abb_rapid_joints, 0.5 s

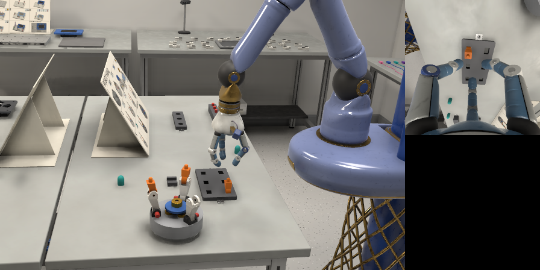R joints -11 24 -7 125 6 31 27, 424 38 934, 0 0 -100, 90 -44 0, 40, tips 0 -28 147, 24 14 146, -24 14 146. Torso joints 591. Base. Camera 688 1241 1526, -15 -91 -39, -99 14 4
MoveAbsJ [-11.5,24.1,-6.5,125.3,5.6,30.9,26.6], vmax, fine, tool0;
g_MoveTo 39.8;
Set_thumb [0.0,-28.2,146.9];
Set_index [23.8,14.2,146.4];
Set_middle [-24.0,13.8,146.2];
Set_torso [591.4];
Set_base [0.0,0.0,0.0];

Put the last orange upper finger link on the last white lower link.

MoveAbsJ [-9.6,33.8,-5.2,127.5,8.7,19.1,27.5], vmax, fine, tool0;
g_MoveTo 39.4;
Set_index [23.9,14.3,146.4];
Set_middle [-23.7,13.9,146.3];
Set_base [0.0,0.2,0.0];
